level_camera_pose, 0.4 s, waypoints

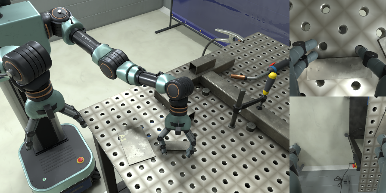R -244 529 414, 0 100 0, 83 0 56, 126, tips 0 -75 146, 12 74 147, -12 74 147. L 108 744 500, -1 92 -40, -99 6 15, 70, tips 0 44 146, 12 -43 147, -12 -43 146. Camera 763, 0 69 72, 100 1 0
R439632354500600500583500556126t500500500i500500500m500500500 L527686375499592460401506515070t500500500i500500500m500500500

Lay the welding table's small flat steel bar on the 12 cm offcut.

L527686381499595468401504516070t500501500
